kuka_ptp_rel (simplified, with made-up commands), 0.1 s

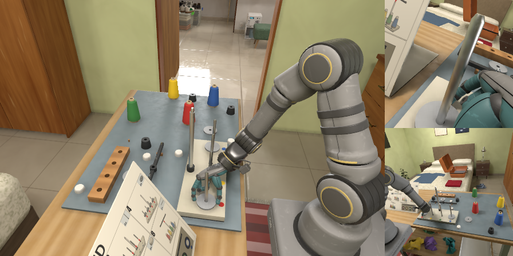R joints 52 24 5 135 79 44 -108, 357 -106 46, 1 48 -88, 100 -1 1, 40, tips 14 2 104, 12 71 105, 5 38 53. Torso joints 530. Base. Camera 351 381 662, 9 -80 -59, -99 -12 3

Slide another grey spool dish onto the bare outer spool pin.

GRIP(48.2)
SET_middle({middle_x 0.0, middle_y -1.0, middle_z 2.6})
